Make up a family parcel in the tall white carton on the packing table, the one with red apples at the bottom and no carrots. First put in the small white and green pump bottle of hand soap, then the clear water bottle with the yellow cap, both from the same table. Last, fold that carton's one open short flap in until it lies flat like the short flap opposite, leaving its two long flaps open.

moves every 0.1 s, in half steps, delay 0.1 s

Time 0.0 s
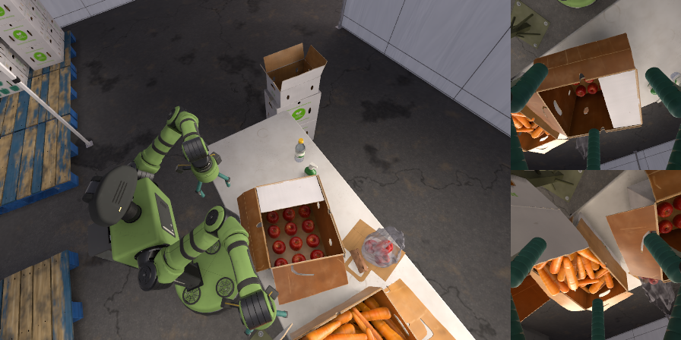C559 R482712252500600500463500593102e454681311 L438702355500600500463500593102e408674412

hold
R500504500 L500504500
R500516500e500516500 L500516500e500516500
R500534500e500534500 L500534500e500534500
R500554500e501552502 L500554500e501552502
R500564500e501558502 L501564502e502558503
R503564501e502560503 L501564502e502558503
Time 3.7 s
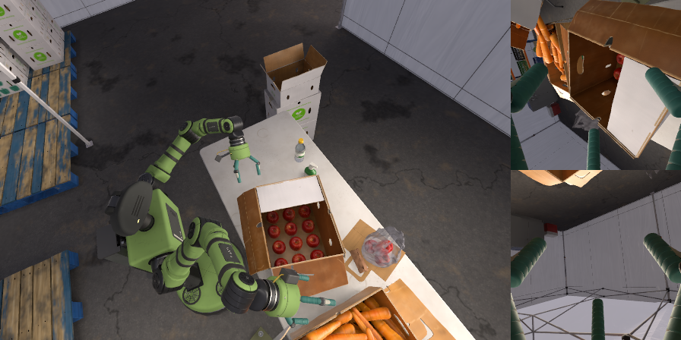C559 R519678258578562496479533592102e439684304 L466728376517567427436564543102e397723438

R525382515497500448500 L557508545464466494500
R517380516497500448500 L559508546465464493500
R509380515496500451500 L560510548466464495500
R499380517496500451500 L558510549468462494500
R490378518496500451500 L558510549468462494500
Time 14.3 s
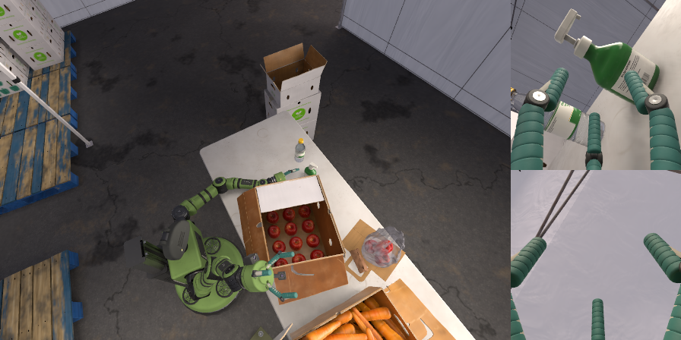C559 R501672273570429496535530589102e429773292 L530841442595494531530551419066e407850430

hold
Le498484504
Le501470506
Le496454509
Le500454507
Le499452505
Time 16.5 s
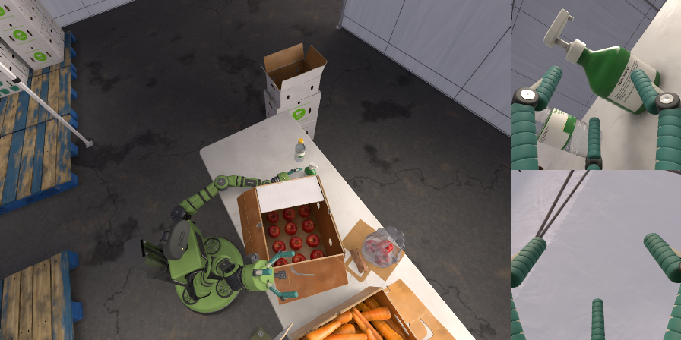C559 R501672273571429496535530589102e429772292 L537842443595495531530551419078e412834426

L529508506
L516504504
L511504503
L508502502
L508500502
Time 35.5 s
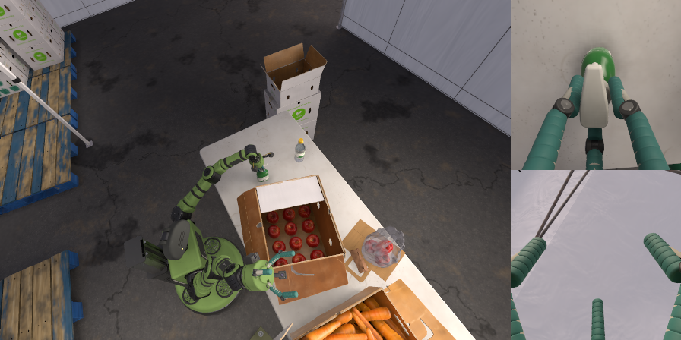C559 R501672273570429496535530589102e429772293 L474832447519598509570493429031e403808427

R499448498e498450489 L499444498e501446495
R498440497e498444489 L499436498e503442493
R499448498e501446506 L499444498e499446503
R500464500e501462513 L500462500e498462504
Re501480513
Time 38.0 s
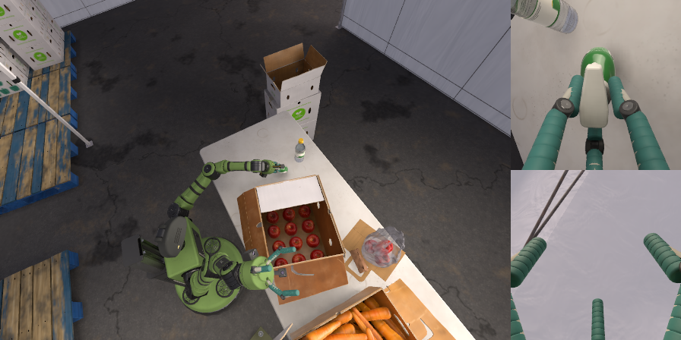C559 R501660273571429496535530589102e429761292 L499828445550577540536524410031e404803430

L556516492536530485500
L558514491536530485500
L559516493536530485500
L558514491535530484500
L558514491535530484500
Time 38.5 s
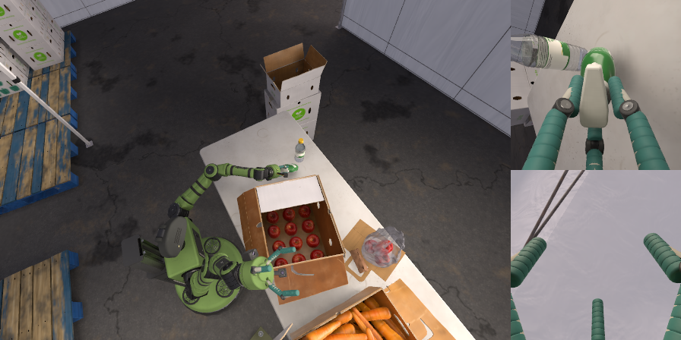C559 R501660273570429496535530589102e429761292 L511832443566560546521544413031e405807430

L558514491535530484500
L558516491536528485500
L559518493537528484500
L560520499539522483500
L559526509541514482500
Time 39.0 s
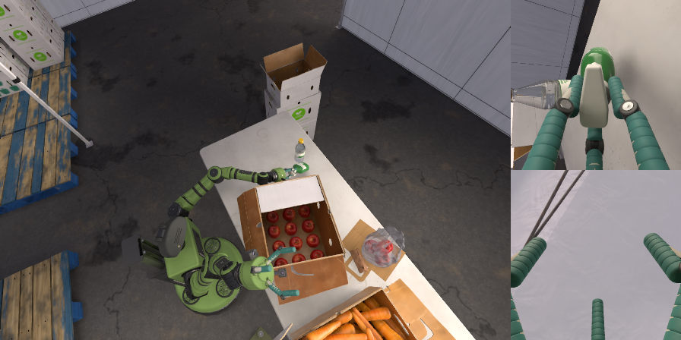C559 R501660273571429496535530589102e429761292 L524835442581541542508563423031e408813428

L555532518541500482500
L549538527539490483500
L538536528533484485500
L528532527525484487500
L515530524516486492500
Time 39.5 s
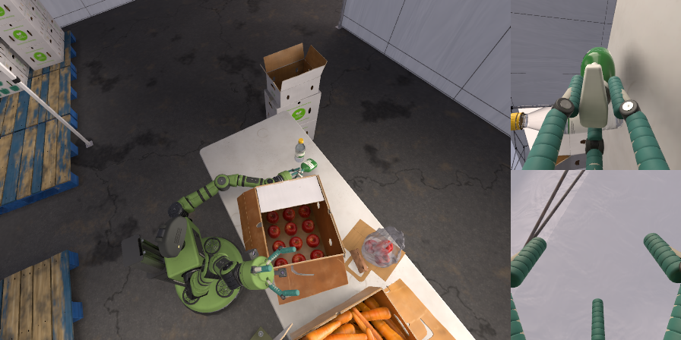C559 R501660273571429496535530589102e429761292 L535842445585519549515581443031e417824419

L506530522510488494500
L500530519505488497500
L499528517503490498500
L497520511
hold
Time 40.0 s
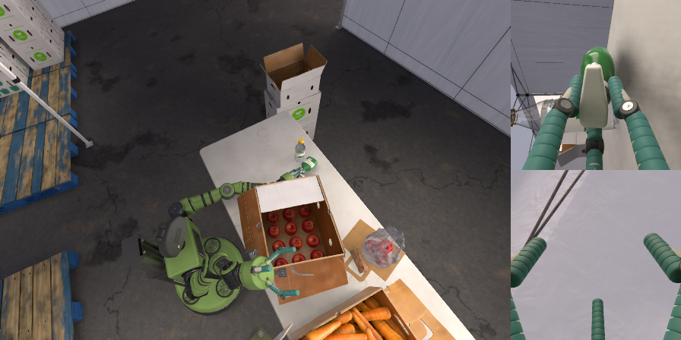C559 R501660273571429496535530589102e429761292 L537849450581512558522584451031e422832409

hold
hold
hold
L496496505501496497500
L492496507
L490494511501494495500
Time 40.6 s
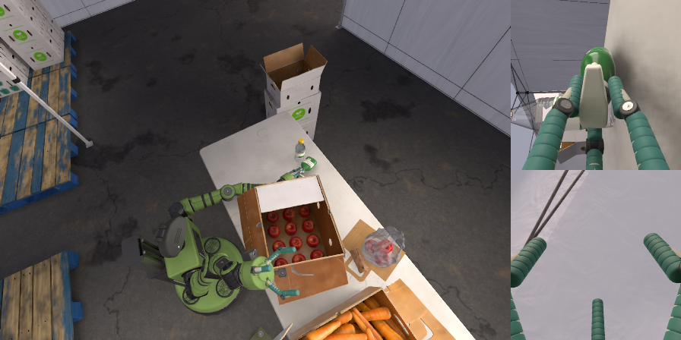C559 R501660273571429496535530589102e429761292 L537851450580512559523585452031e423833408

L490494511502494496500
L492496510502494496500
L494498506502494499500
L494498506
L494498509502494499500
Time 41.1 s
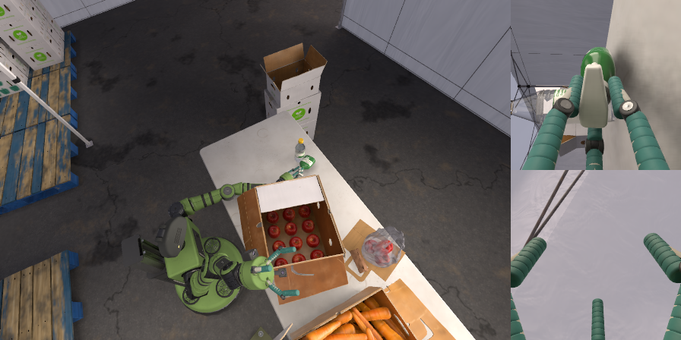C559 R501660273571429496535530589102e429761292 L535850452578511562526584453031e422833409

L493498511502494499500
L493498511
L494498506501496497500
L492496507
L491498508502496499500
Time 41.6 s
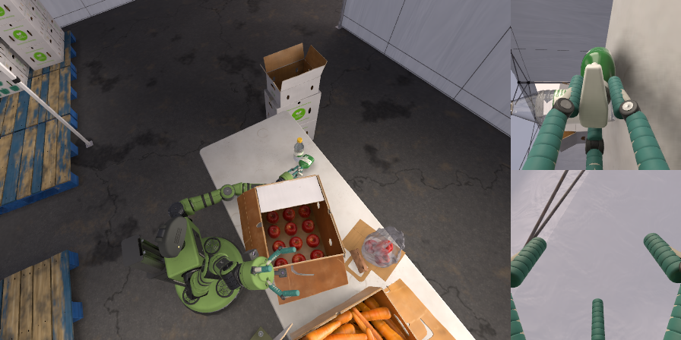C559 R501660273571429496535530589102e429761292 L534850454576511564527584454031e422833409

L494498509502496499500
hold
hold
hold
L499498498
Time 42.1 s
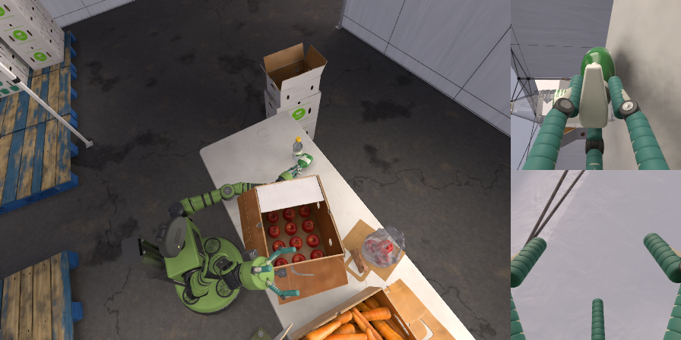C559 R501660273571429496535530589102e429761292 L533850455574511566529584454031e422833409

hold
hold
hold
hold
hold
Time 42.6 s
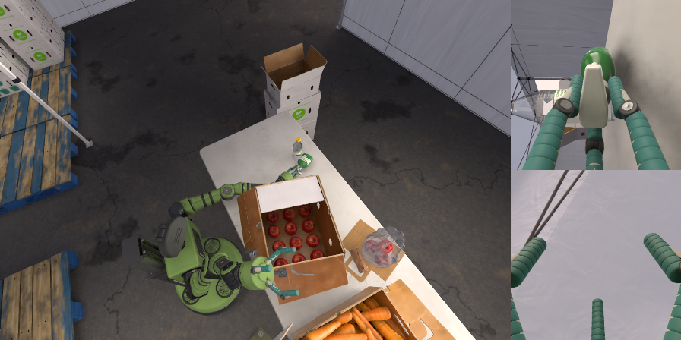C559 R501660273570429496535530589102e429761292 L533850455574511566529584454031e422833409

L499496498
hold
hold
hold
hold
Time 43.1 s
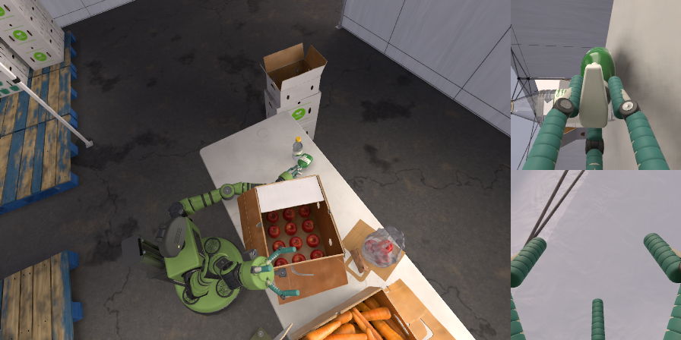C559 R501660273571429496535530589102e429761292 L533850455574510566529584454031e422833409

L498498504500496500500
L495500510501494502500
L491502512501492502500
L487502517502490499500
L484498517502490499500
L484498519502490499500
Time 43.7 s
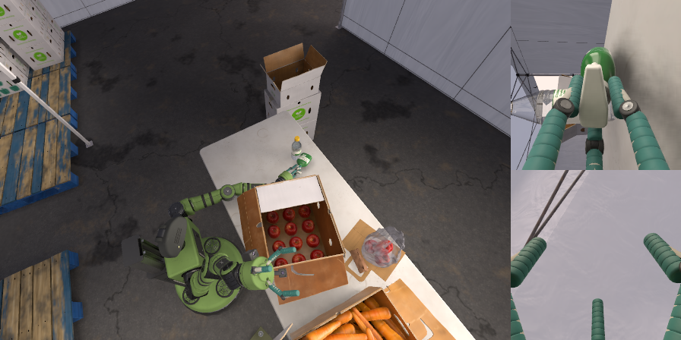C559 R501660273571429496535530589102e429761292 L532851457572511569529584455031e423833408

L481498523502490499500
L482498525502490499500
L482498525502490499500
L482500528502490499500
L482500528502490499500
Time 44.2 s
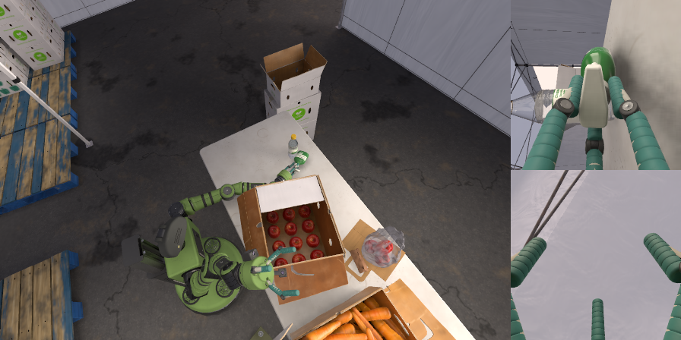C559 R501660273570429496535530589102e429761292 L529851461567511574533584457031e422833409

L480500529502490499500
L480500529502490499500
L480502529502490499500
L482502528502490499500
L481502526502490499500
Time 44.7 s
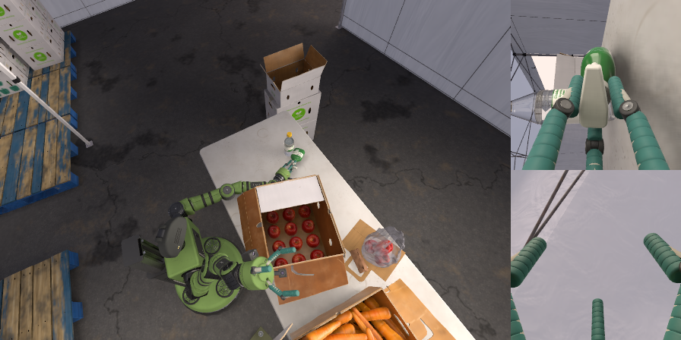C559 R501660273570429496535530589102e429761292 L525851467561512578535584459031e422833410

L480500524503490498500
L480500524503490498500
L478500522503490498500
L477500521503490498500
L476500519503490498500
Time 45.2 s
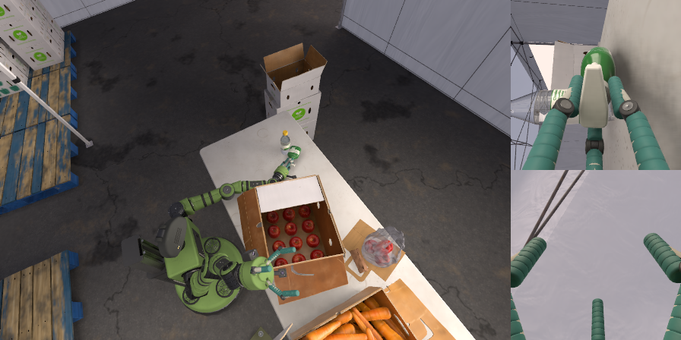C559 R501660273570429496535530589102e429761292 L521851471555513583538584462031e422833410

L476502519504488500500
L478500518504488500500
L478500518504488500500
L475502517503488498500
L475502517503488498500
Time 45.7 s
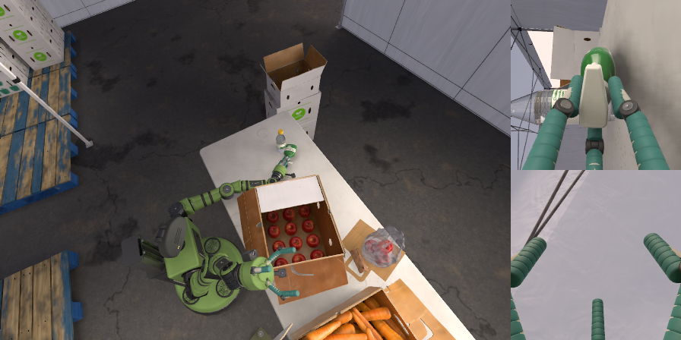C559 R501660273570429496535530589102e429761292 L516851475547512587541584466031e421833411

L475500517503488498500
L477500516504488500500
L479500512506490499500
L481500511504490500500
L485500509504492500500
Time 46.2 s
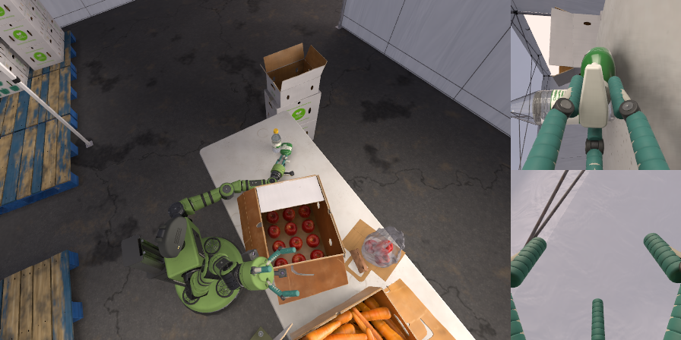C559 R501660273570429496535530589102e429761292 L511851478539512591545584469031e421834411

L488502507
L491502505502496499500
hold
hold
hold
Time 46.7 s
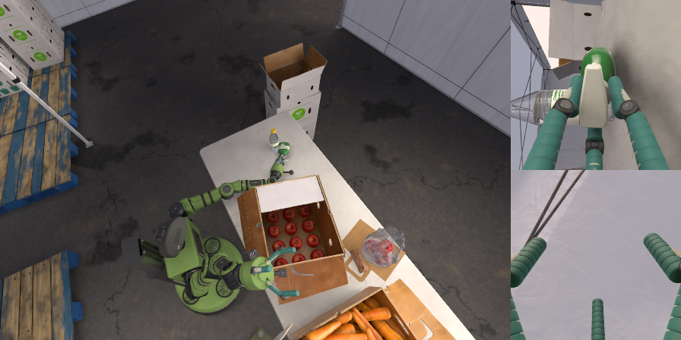C559 R501660273570429496535530589102e429761292 L509851479535513593546584471031e421834411

L512494493504508500500
L522488487504516500500
L530482477503524498500
L528476473498524497500e478470541
L511468468489520493500
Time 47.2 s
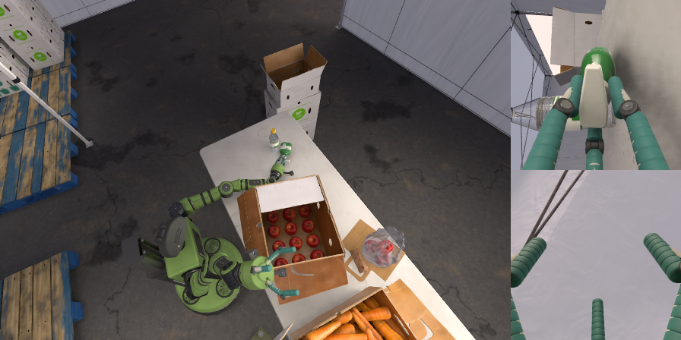C559 R501660274571429496535530589102e429761292 L511850478542512590544584469031e420833414

L492460463479516492500
L468454459469512488500
L452446456460510484500
L443440453456508482500
L440436452455508483500
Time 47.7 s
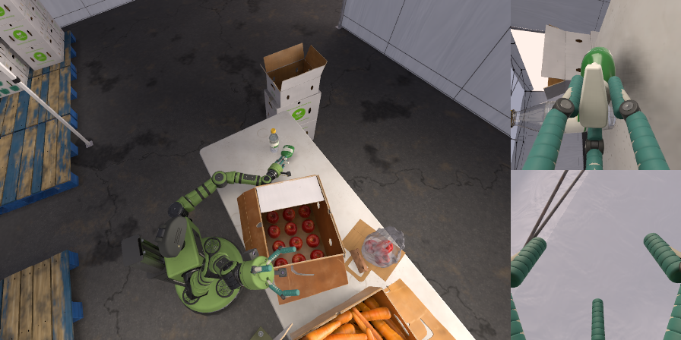C559 R501660273570429496535530589102e429761292 L510843470553523582544575451031e410823429

L441436449455508483500
L440438447455508483500
L438440444455506483500
L434444442454502486500
L429448438453496489500
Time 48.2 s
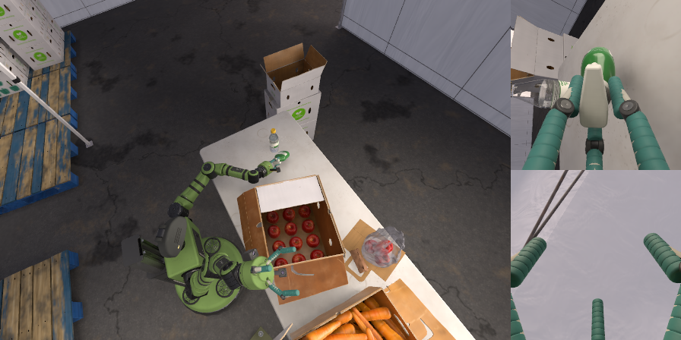C559 R501660273570429496535530589102e429761292 L497831459561541568548548427031e395816440

L426456435453492491500
L419462432454486493500
L416470431455482495500e473476509
L413478429458476500500
L413484426458474504500
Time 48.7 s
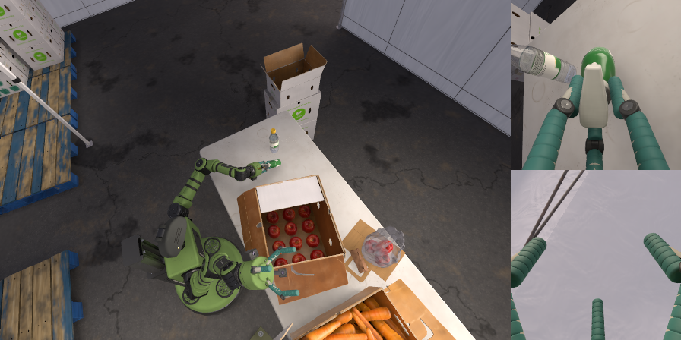C559 R501660273570429496535530589102e429761292 L481823446561558555555519419031e387812444

L414492428460470508500
L417498429462468511500e502472492
L417504429466466514500e498460489
L417504429467466515500e490448487
L414506428467466515500e483442487
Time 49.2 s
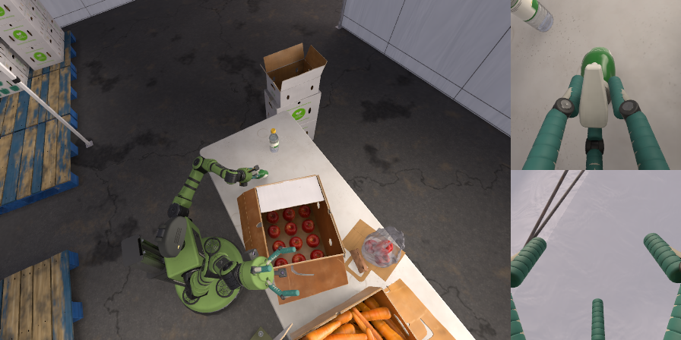C559 R501660273570429496535530589102e429761293 L464821431546575547571500430031e386806443

L415506430466466514500e478444487
L414506428466466514500e475446489
L414506428465466516500e472448489
L414506428465466516500e469450488
L418506430467466515500e467452487
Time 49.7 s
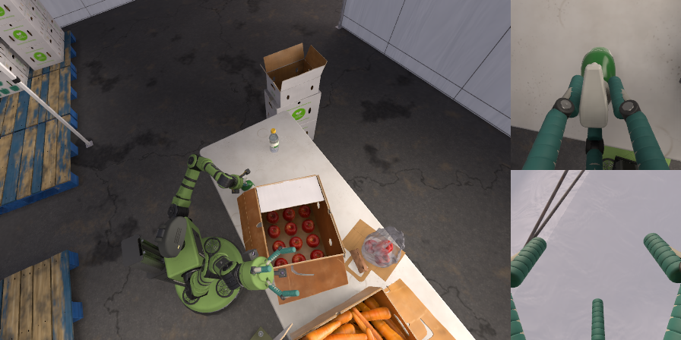C559 R501660273570429496535530589102e429761292 L446823417528589536586494449031e382795441

L428508439472470512500e467462492
L440512447477476512500e474474495
L457516460484484508500
L471520471489490505500
L481522481493494504500
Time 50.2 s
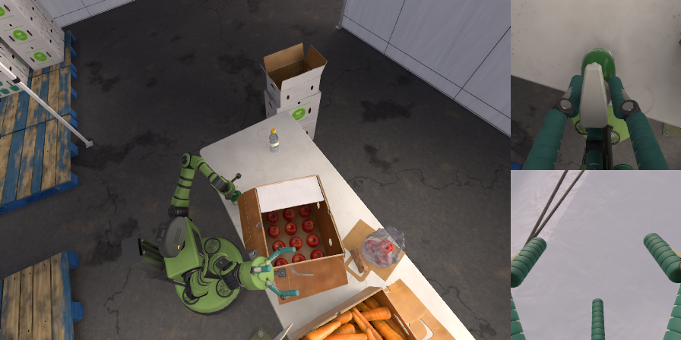C559 R501660273570429496535530589102e429761292 L432826405514597522595494469031e376788440

L487522487
L489524490
L491522494
L493516497
L496508498497500499500
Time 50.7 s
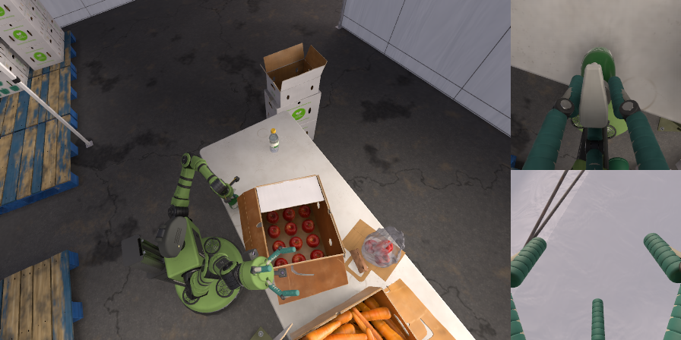C559 R501660273570429496535530589102e429761292 L429831402511597520596494471031e376790441

hold
hold
hold
L500498500500500500500
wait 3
L500500500500500500536
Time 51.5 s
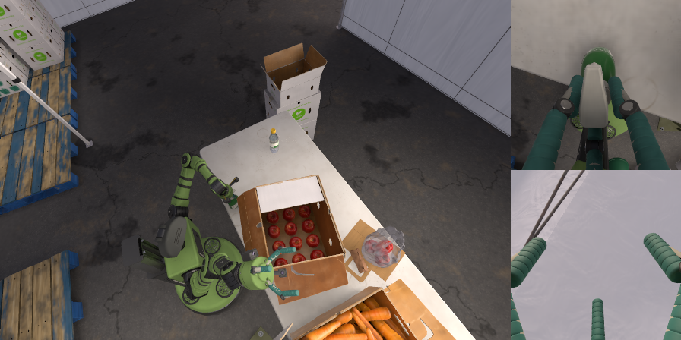C559 R501660273570429496535530589102e429761292 L429832402512597519596494472031e375790441

hold
hold
hold
L500500500
L497480495
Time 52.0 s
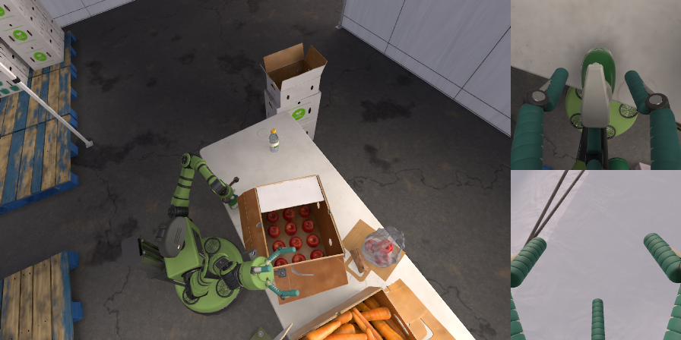C559 R501660273570429496535530589102e429761292 L429832402512597519596494472067e375790441

L494452490501498497500
L492416484503496493500e485448472
L492390486507494489536e473428460
L508396516514492480500e464438468
L530420557520488471500e466468486
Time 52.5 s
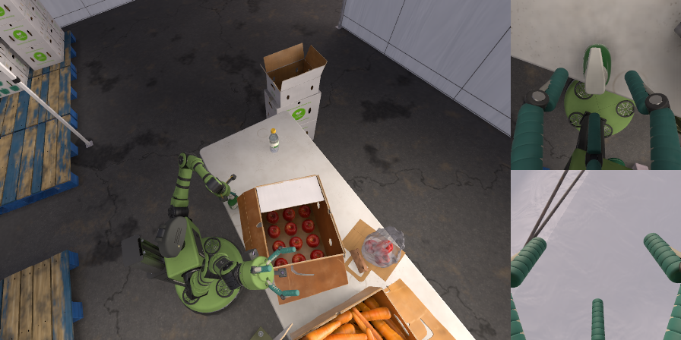C559 R501660273570429496535530589102e429761292 L428818399515596522596491473070e373783437

L552452597524484467500e470500509
L564472618527482463500e475518520
L568480625526482461500e478526525
L570482626527482460500e481530526
L570486626526482458500e483532526
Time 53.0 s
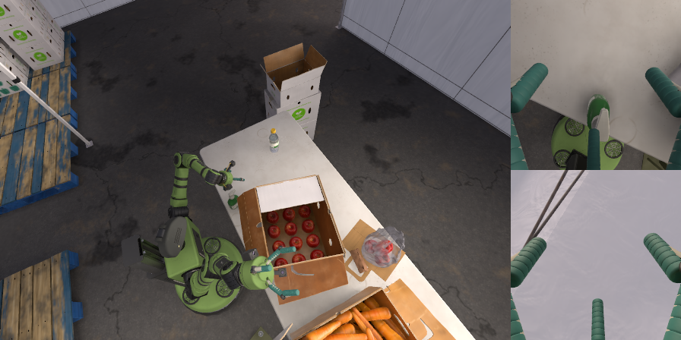C559 R501660273571429496535530589102e429761292 L438809420534585540594471481102e367782438

L572490627529482459500
L576500625528482457500
L577510624526484458500
L581526622525484457500
L581538619523486458500
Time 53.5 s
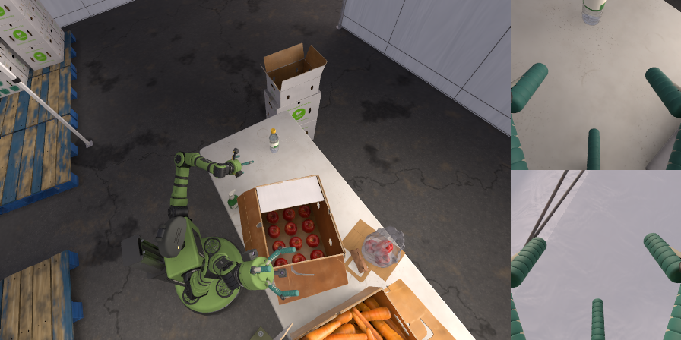C559 R501660273570429496535530589102e429761292 L453808446549564559584449485102e366789443

L584552611523486458500e517550520
L585564605522488459500e525548515
L582574597520490460500
L580582589517492462500
L579588583517492462500
